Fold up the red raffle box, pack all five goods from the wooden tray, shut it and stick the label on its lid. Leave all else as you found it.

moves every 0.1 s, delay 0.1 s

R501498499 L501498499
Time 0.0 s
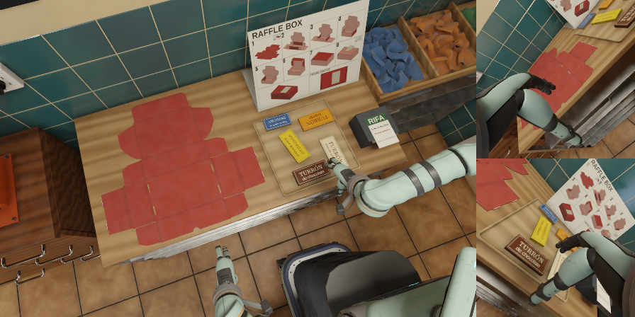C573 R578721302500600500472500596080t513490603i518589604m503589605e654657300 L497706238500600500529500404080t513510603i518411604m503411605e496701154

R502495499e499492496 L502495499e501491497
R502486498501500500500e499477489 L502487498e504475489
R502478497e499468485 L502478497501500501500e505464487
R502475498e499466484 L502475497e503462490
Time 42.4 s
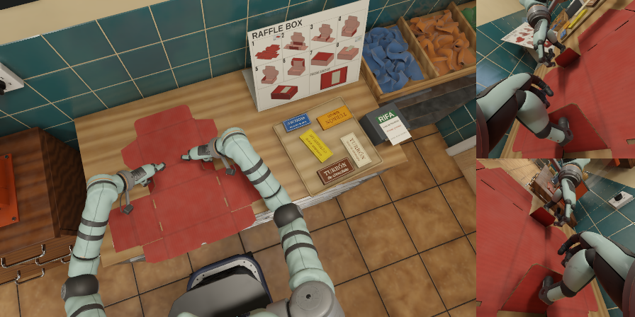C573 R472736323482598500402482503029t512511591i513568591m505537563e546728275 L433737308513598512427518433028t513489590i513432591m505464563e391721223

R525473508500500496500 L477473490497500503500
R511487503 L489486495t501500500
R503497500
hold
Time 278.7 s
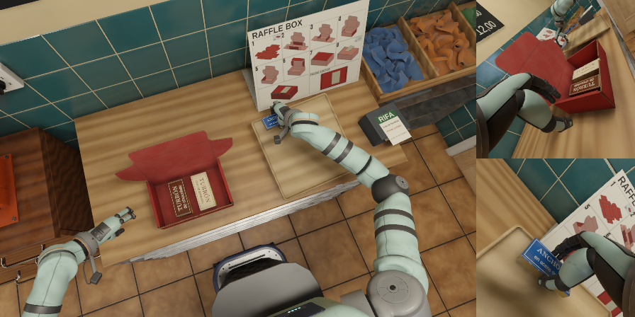C573 R538730356497600508462491592042t513513604i517567605m503569605e607694286 L424716268516597521442526423040t512487605i518434605m503434605e398672169

R485486465500482501500 L492498504497495495500
R485490464499481500500t499527493i501480496m501492498 L483498510494491491500
R485492464499482500500 L480498512493488490500
R485493463500482500500 L481498511493488490500
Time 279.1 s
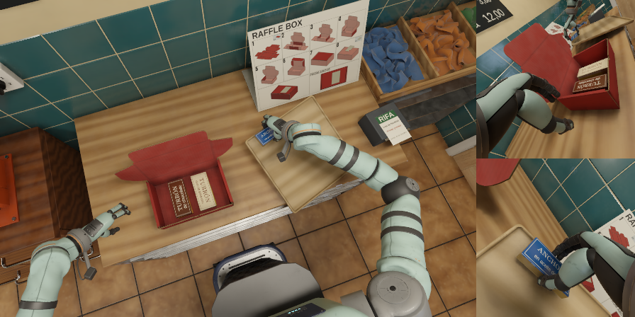C573 R531725341495600507439491579041t514513604i517566605m503568605e612692285 L419715271523596517453526416044t512489604i518432605m503433605e397673172

R485494462500481500500 L481498511494488489500
R484495461499481500500 L481498511494488489500
R484495462499482500500 L481498511493488490500
R484495462499482501500t504526493 L480498511493488490500
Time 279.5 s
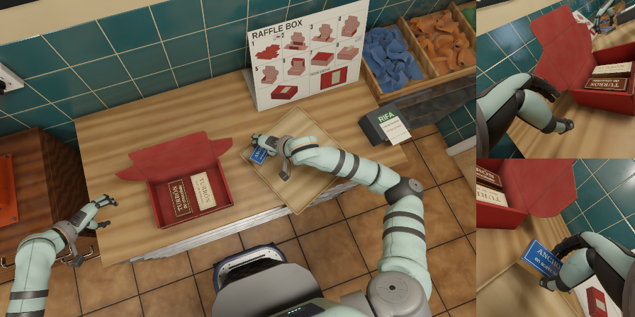C573 R523723324493600506420491559041t510514604i519566606m504568605e614692284 L411715276537592512473523406044t512489604i518432605m503433605e397675177

R484496463499482501500 L481498512493488490500
R483496466499481500500 L483498513494488490500
R478496471499481500500 L485498516494488489500
R473497477499482500500t505526493 L487499519494488489500
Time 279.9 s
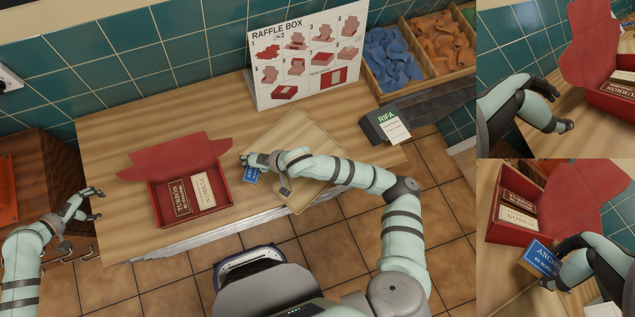C573 R515722309492600503407491534041t511514604i519566606m504568605e613692285 L403715282550586510494515401044t512489604i518432605m503433605e397676184

R468499483500482500500 L490500522495488489500
R465500488500482500500 L495500526496488489500
R463500491500482500500 L501500532497488488500
R462500492500482501500 L506500536498488488500
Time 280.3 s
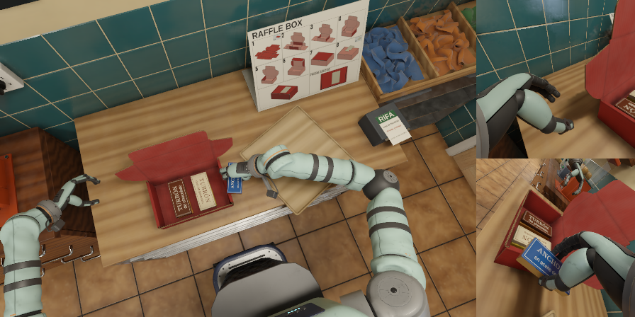C573 R498722302492600500400492504041t513514604i519566606m504568605e596692290 L399715295565575515516505401044t512489604i518432605m503433605e399679198

R462500493500483501500e457502503 L509501539499487488500
R463499493500483501500e455501501 L510501537499488489500
R463499492500482501500 L507500523500493494500
R465499492500484500500 L504499507500497499500
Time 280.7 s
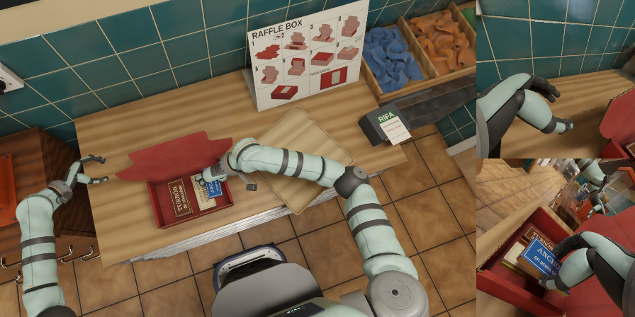C573 R482723300492600498402491480041t513514604i519566606m504568605e581692291 L402716310573564523530499405044t512489604i518432605m503433605e403682208

R479498494500491500500
R495498497501497501500
hold
hold
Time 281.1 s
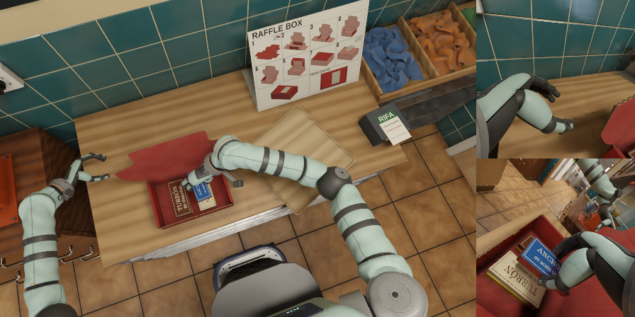C573 R474723298492600497406491468041t513514604i519566606m504568605e569691291 L402716310573564524532499405044t512489604i518432605m503433605e403682209

hold
hold
R500498499 L501498499
L502498500
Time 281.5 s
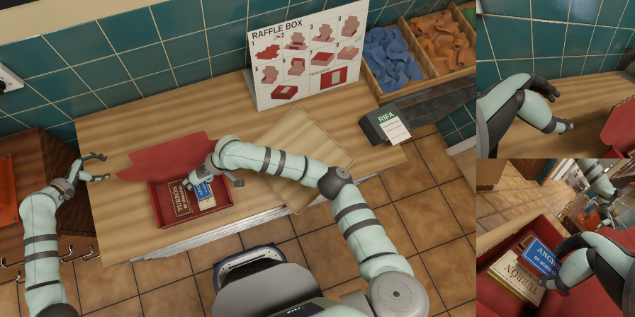C573 R474723298492600497406491468041t513514604i519566606m504568605e569691291 L403716310573564524532499405044t512489604i518432605m503433605e403682209

hold
hold
L502497499
hold
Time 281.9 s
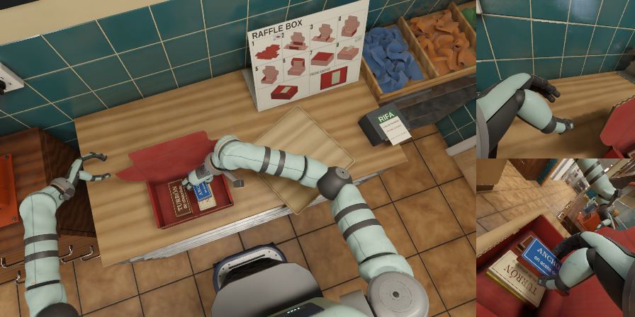C573 R474723298492600497406491468041t513514604i519566606m504568605e569691291 L403716311573564524532499405044t512489604i518432605m503433605e403682209

R502510499
R502532500
R502541501
R502534500
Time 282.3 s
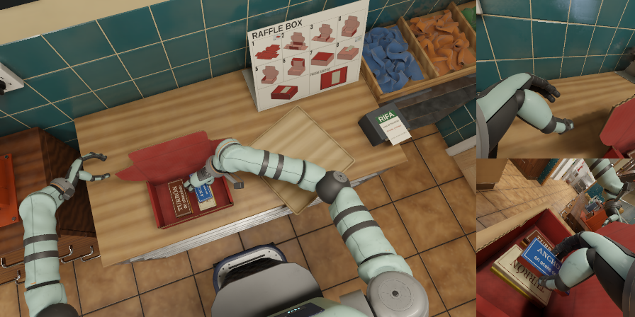C573 R474733299492600497406491468041t513514604i519566606m504568605e569694289 L403716311573564524532500405044t512489604i518432605m503433605e403682209

R501521499t504527493i498480495
R501508499
hold
hold
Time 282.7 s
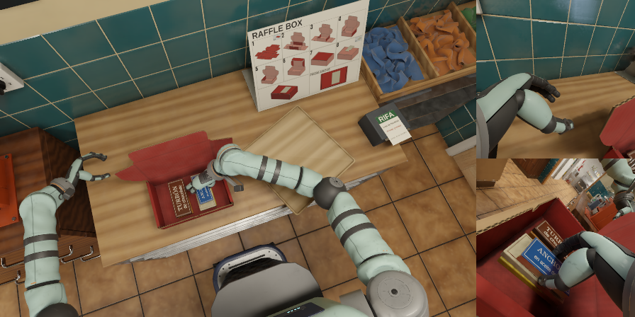C573 R474741299492600497406491468040t514513605i517566605m504567605e568699286 L403716311573564524532500405044t512489604i518432605m503433605e403682209

hold
hold
R502498499
R502497499
Rt501527493
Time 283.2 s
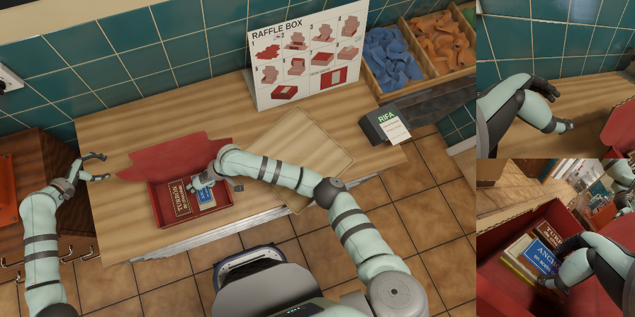C573 R475741299492600497406491468040t515513605i517566605m504567605e568699286 L403716311573564524532499405044t512489604i518432605m503433605e403682209

hold
hold
R501500499 L514498501
R501502499 L527498503
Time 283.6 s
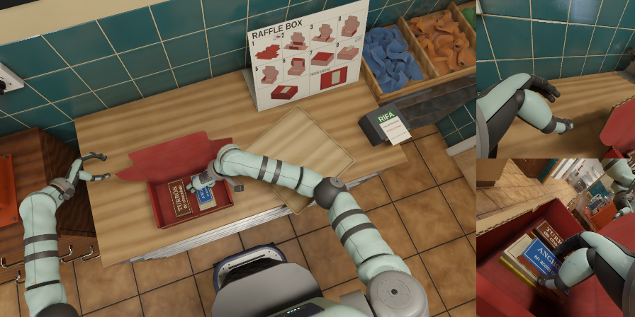C573 R475741299492600497406491468040t514513605i517566605m504567605e569699286 L404716311573564524532500405044t512489604i518432605m503433605e403682209

R502503499 L531498503e498496498
R502504499 L529497502
L519497494501500498500
Rt501527493 L510498486502501496500
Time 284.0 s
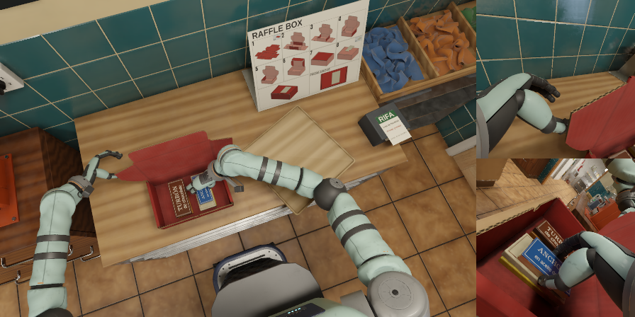C573 R474741298491600497406491468040t514513605i517566605m504567604e568700285 L416715312573564524532500405044t512489604i518432605m503433605e402681207

L508499480502501495500
L510500477501500495500
L513501478502500495500
L515501482502500494500t501502500
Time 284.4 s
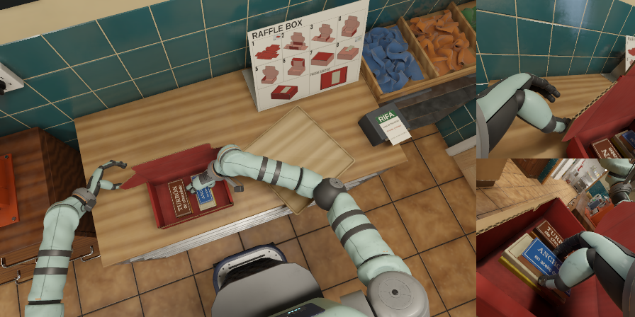C573 R474741298491600497406491468040t514513604i517566605m504567604e568700285 L420716302577558526532500405042t512487604i518432605m503433605e400683196

L518500488502501493500
L519499493502501493500
Rt500527493m500495499 L520498499502500493500t502505500
L519497504502500493500t503506500
